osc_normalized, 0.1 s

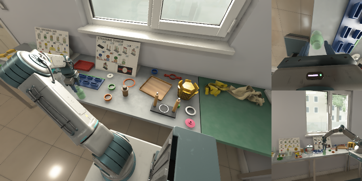R 536 -333 111, 0 0 -100, 27 -96 0, 52. Base. Head -72 49. Camera -52 76 733, 21 -63 -75, -95 -32 0

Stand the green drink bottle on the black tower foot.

[0.000, 0.003, -0.001, 0.000, 0.000, 0.000, 0.78, 0.000, 0.000, 0.000, 0.000, 0.000]
